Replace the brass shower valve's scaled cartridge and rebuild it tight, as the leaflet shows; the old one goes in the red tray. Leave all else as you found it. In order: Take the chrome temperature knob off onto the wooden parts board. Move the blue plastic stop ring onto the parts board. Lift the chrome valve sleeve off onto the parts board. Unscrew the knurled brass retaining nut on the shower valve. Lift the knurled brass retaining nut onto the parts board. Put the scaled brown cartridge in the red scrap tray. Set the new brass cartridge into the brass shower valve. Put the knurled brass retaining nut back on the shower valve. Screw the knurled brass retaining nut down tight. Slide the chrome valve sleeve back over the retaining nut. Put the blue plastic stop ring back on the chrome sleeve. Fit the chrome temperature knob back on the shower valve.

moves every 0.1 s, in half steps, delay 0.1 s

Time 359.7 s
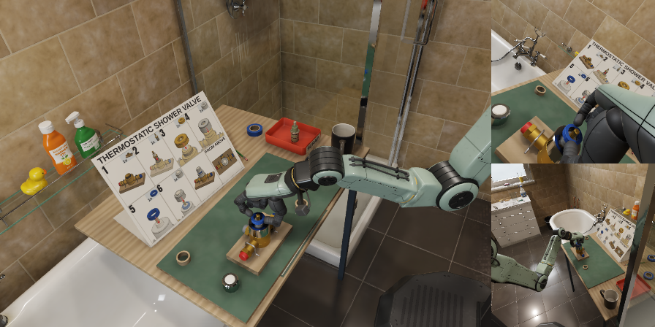C540 R490687415483599502410484541017t522531628i523580631m508554576r486551567e609669416

R502506501
R500506500
R500504500
R500504500
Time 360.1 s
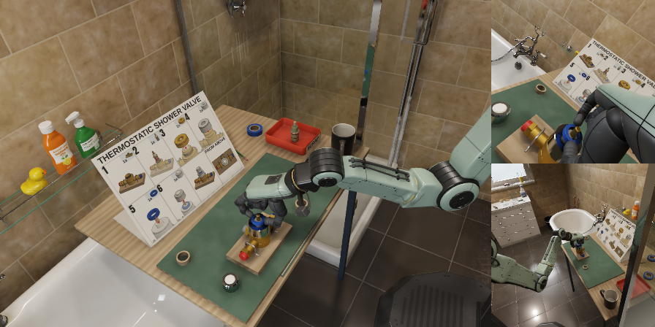C540 R490689415483599502410484541017t522531628i523580631m508554576r486551567e609669416

R500504500
R500504500
R500504500
hold
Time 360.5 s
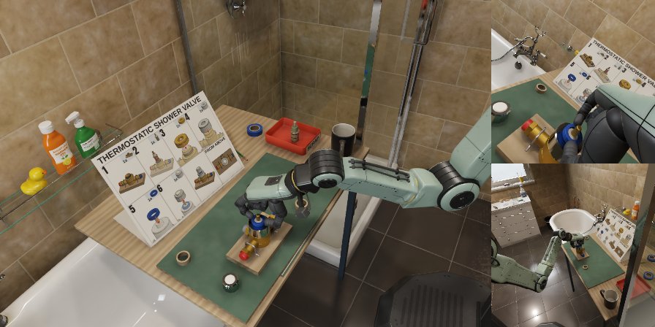C540 R490690415483598502410484541017t522531628i523580631m508554576r486551567e610669416

R500502500
R500502500
R500502500
R500504500
hold
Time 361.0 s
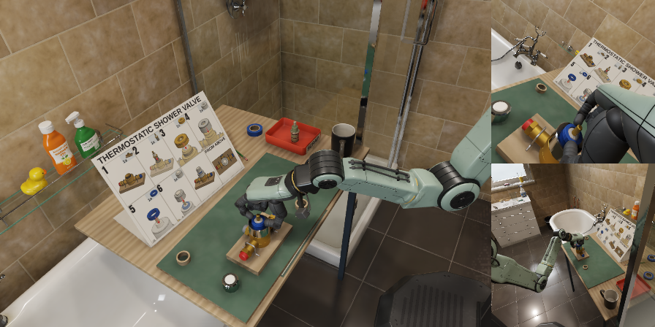C540 R490690415483598502410484541017t522531628i523581631m508554576r486551567e610669416

R500506500
hold
R500500500
hold
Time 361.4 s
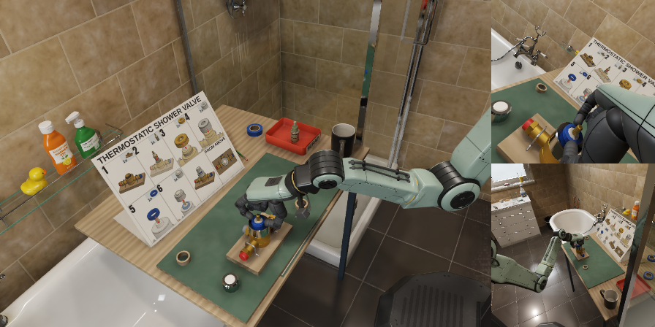C540 R490690415483598501410484541017t522531628i523581631m508554576r486551567e610669416

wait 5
R500502500
R500504500
R500506500
R500508500
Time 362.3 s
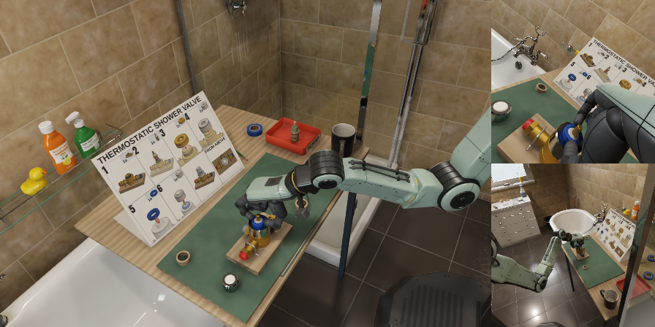C540 R490690415483598502410484541017t522531628i523581631m508554576r486551567e610669416

hold
R499510502
hold
Rt499501500
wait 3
R500508500i501496498
R500506500t500501500i500499500
R499504502t500499500i500501500
R499500502
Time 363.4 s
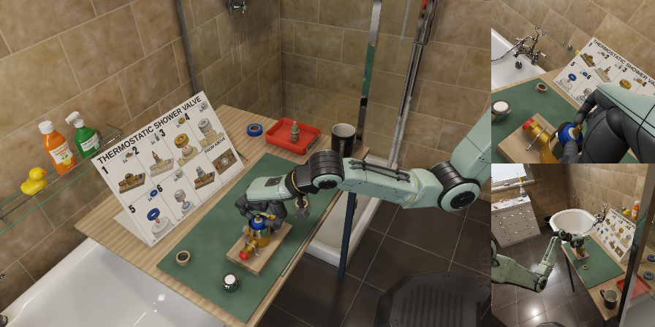C540 R490690415483599501410484541017t522532628i523581631m508554576r486551567e610669416

Rt500498500i500501500
Rt500498500i500502500
Rt500495500i499504500
Rt500493501i499505500m500499505r500498505
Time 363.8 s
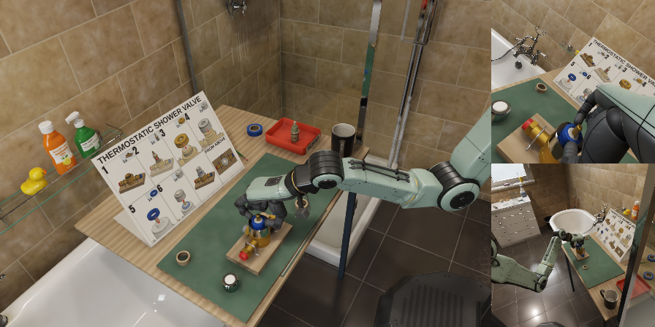C540 R490690415483599502410484541020t522530628i523583631m508554576r486551567e610669416

Rt500493501m500498508r500499506
Rt500495501m500498509r500499506
Rm500500507r500499507
Rt500498501m500501505r500499506
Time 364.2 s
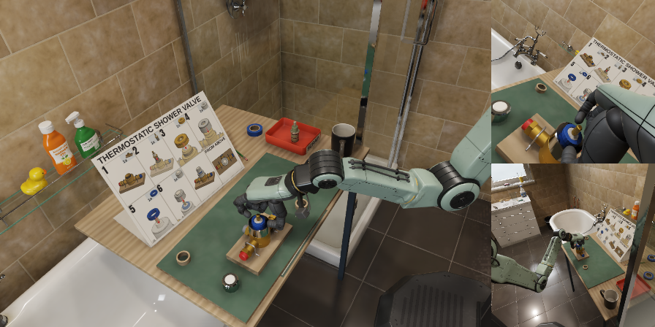C540 R490690415483599502410484541028t522523628i522587631m508552585r487550573e610669416

Rr500499505
Rt500499501m500500502
Rt500500501
R500494500
R500484500t500500501
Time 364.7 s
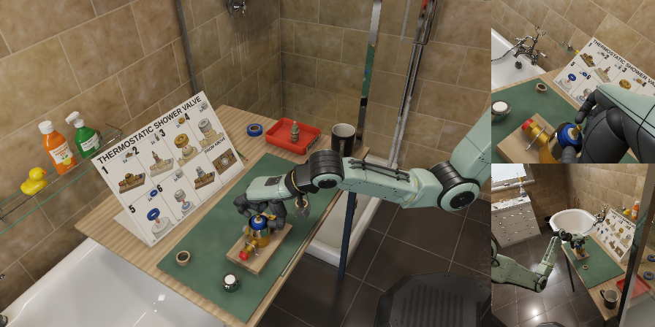C540 R490690415483599501410484541028t522523628i522587631m508552589r487548579e610669416

R500468500t500501500
R499454498t500502500
R492446485501500498500
R482448470499500496500
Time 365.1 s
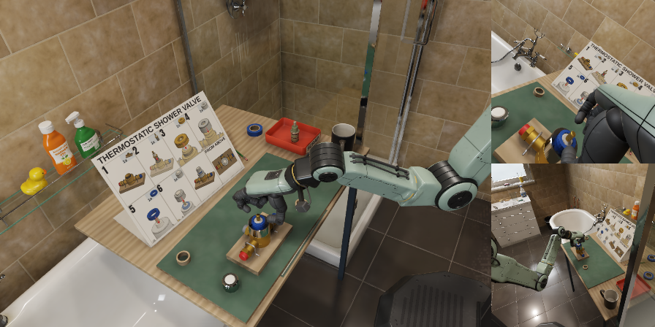C540 R490683415483598502410483541027t522524629i522587631m508552589r487548580e608668416

R470468454500500494500
R461490441500500492500
R459498434500500492500
R459500434500500494500
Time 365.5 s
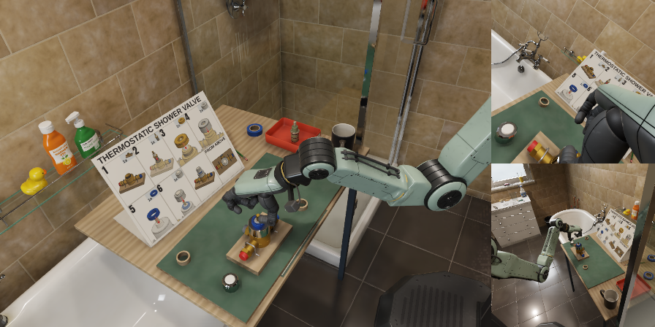C540 R484676406487599501410488542026t522525629i522587631m508552589r487548580e597662411

R461502435498500493500
R460504436498500493500
R461512441500500494500
R465526448500500494500
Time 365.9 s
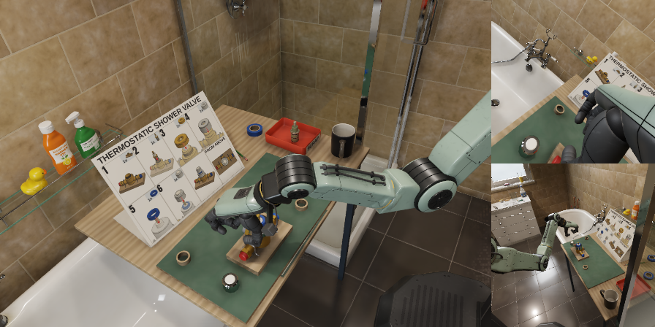C540 R475677391493600501409494542026t522525629i522587631m508552589r487548580e586654404

R478548467498500493500
R491562487497500495500
R499560498499500496500
R501548502
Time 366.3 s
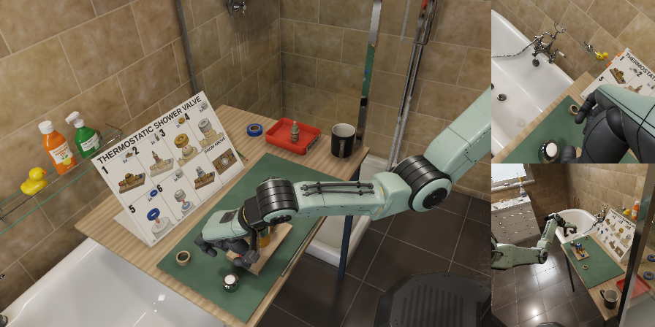C540 R470687383499600500409499542026t522525629i522587631m508552589r487548580e581648400

R502530501498500499500
R502518501
hold
hold
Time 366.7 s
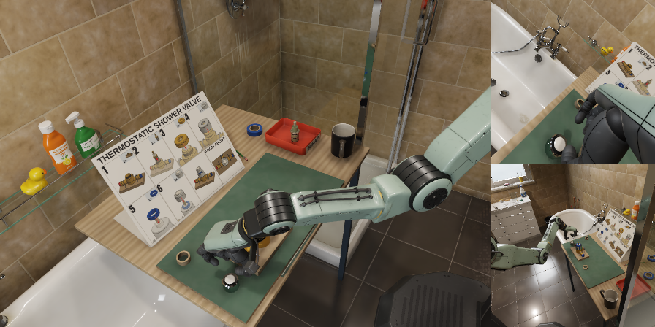C540 R470694383501600500409501542026t522525629i522587631m508552589r487548580e581649400

hold
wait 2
R500500500t501498504i500504506m500500505
Rt501489514i501516516m499502524
Rt500475519i505529518m498526549
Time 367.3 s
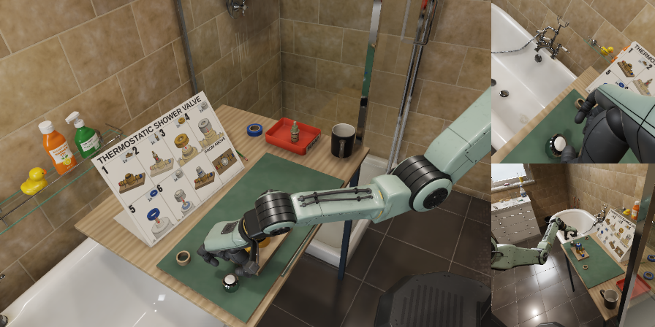C540 R470694383501600500409501542029t522523632i522591635m508552593r487548580e582649400

Rt498468513i507530510m500564552
Rt498475504i506516503m501562533
Rt498487499i504504500m502545509
Ri503502500m501520500
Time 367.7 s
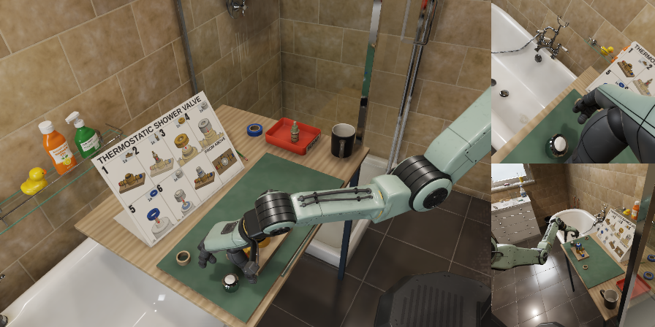C540 R470694383501600500409501542109t521490648i529623650m507613650r487548580e581649400

Ri502503499
Rt499501500i501498500m500497500
R500504500t500505501i500493501m500491500
R500506500t500508501i500490501m500488500
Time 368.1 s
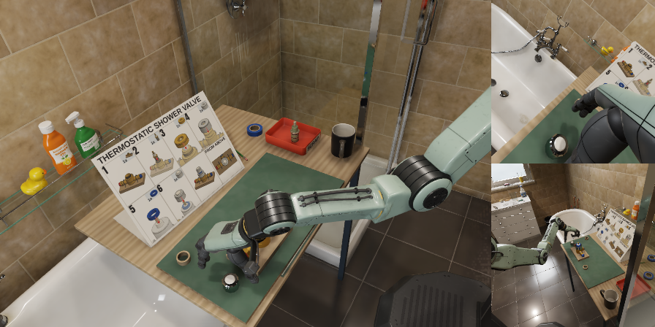C540 R470695383501600500409501542115t520488648i531622650m508622650r487548580e581649400

R500510500t500510501i500490500m500489500
R499514502t499510500i500490500m500489500
R499516502t499511500i500491500m500489500
R500514500t500510500i500490500m500489500
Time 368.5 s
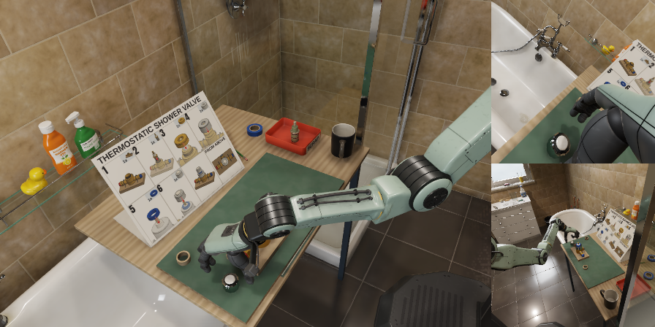C540 R470697383501600500409501542088t519501649i531608650m508607650r487548580e582649400

R500514500t500510500i500490500m500490500
R500514500t500510500i500490500m500490500
R500514500t500510500i500490500m500495500
R500514500t500509500i500496500m500495500
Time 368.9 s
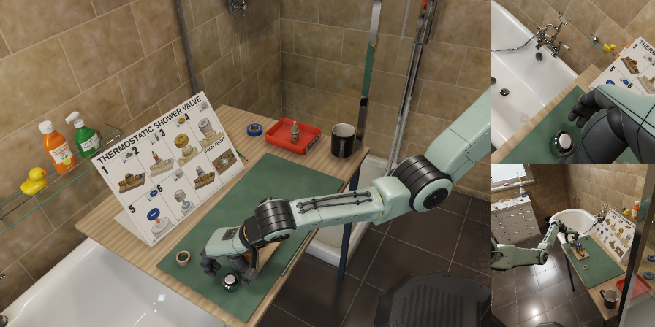C540 R470700383501600500409501542063t519514649i531596650m508594650r487548580e582649400

R500514500t500503500i500496500
R500514500t500503500
R500514500t500501500
R502514501t500506499i500497499m500497499r500500498
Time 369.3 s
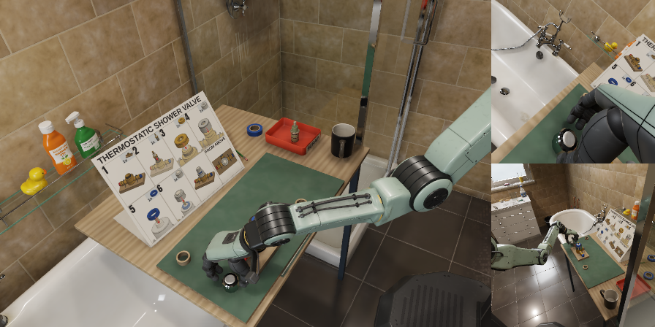C540 R470704383501600500409501542052t519520649i531591650m508591650r487548580e582649400

R502514501t500502500i500500499m501500500r500500501
R500514500i500501500r500500501
R500510500m500501500r500500501
R500504500t500499500
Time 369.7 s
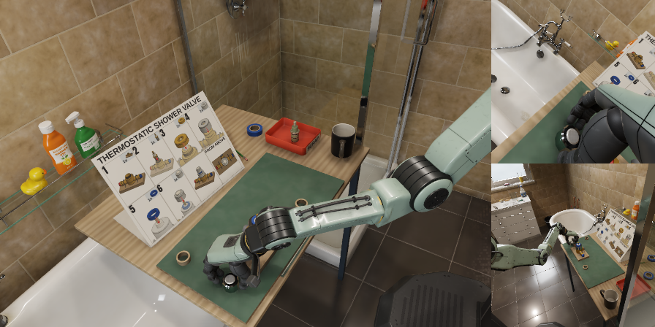C540 R470707383501600500409501542049t519522649i531590650m509591650r487548580e582649400

R500502500
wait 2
Rt500502500i500498500m500499500
Rt500506500i500494500m500496500
hold
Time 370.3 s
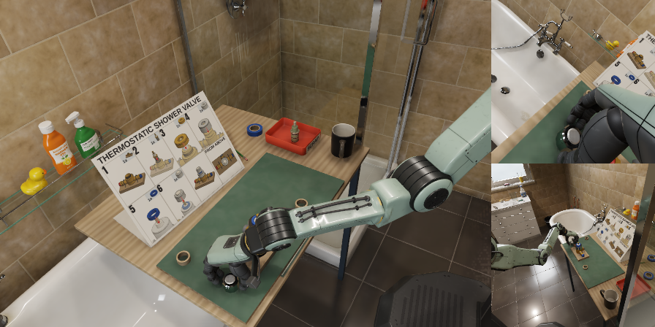C540 R470707383501600500409501542050t519522649i531590650m508590650r487548580e582649400

Rt500505500i500494500m500496501
Rt500504500i500494500m500496501
Rt500499500i500494500m500495500
Ri500499500m500494500
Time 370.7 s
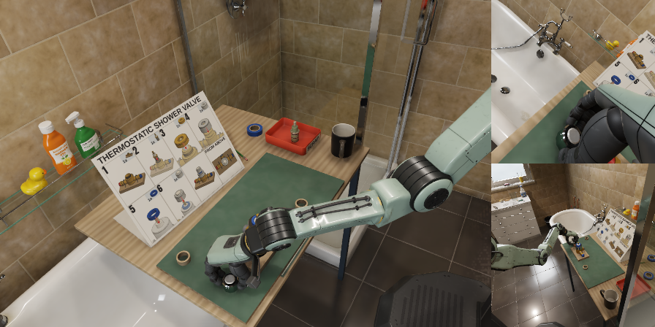C540 R470707383501600500409501542038t519527649i531583650m508585650r487548580e582650400

Rm500494499
Rt500502499i500498499m500499499
Rt501515497i499492498m500495498r500500498
Rt502527494i498486497m500490496r500500496
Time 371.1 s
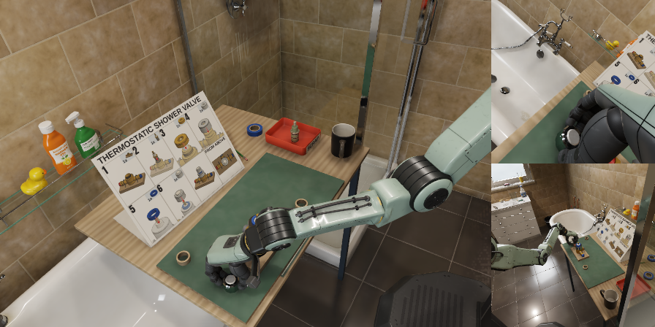C540 R470707383501600500409501542037t519525649i531581650m508581650r487548580e582649400

Rt503530492i498485496m500487495
Rt502524494i498487497m500489496r500500496
Rr500500497
Rr500500497
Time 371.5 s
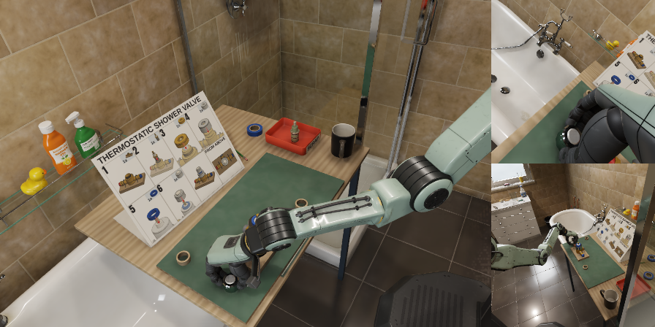C540 R470707383501600500409501542033t519528649i531580650m508581650r487548575e582650400

Rr500501497
hold
Rt503523494r500501497
R500494500
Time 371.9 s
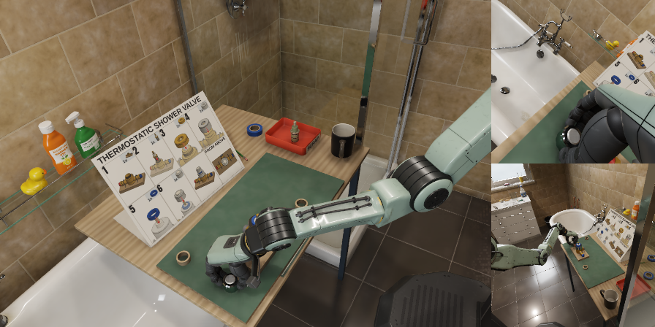C540 R470707383501600500409501542033t519528649i531580650m508581650r487549572e582650400

R500488500r500501497
R500478500
R502470501
R502460501r500501499
